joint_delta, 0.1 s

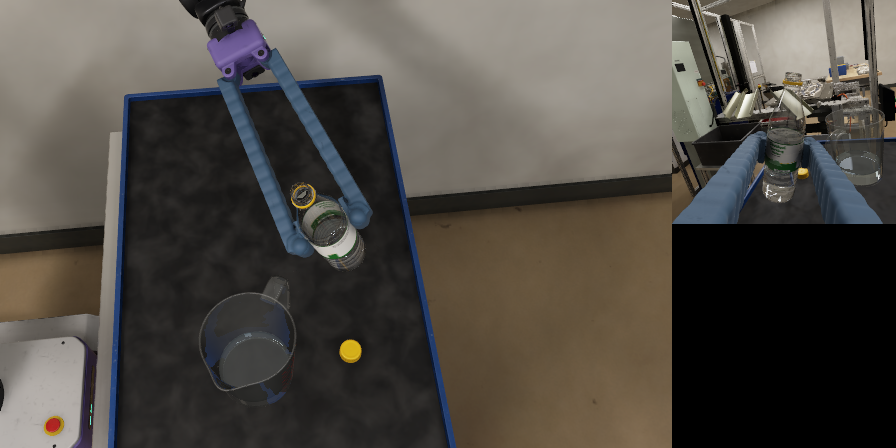R joints -22 66 89 -83 77 -6, 876 -91 1109, 34 -91 -25, -92 -25 -31, 58. Torso joints 380. Camera 820 -535 1897, 8 49 -87, 99 -12 2

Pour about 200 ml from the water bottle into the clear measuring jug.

R479511474544516397491
